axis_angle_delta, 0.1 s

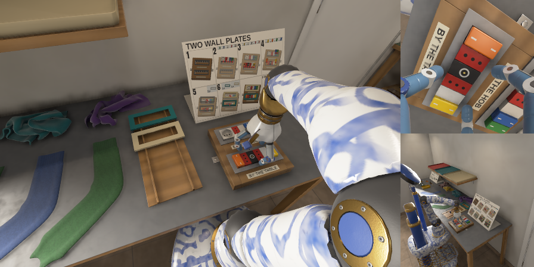R 279 -130 63, 0 0 -100, 100 3 0, 75, tips 0 -45 147, 40 23 146, -39 23 146. Base. Head -16 50. Camera 14 130 535, 62 -18 -77, -28 -96 0

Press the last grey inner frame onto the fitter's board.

gripper: 7.4; thumb: 0.0 0.0 0.0; index: 0.0 0.0 0.0; middle: 0.0 0.0 0.0
base: 0.0 0.0 0.0
head: -0.2 0.0
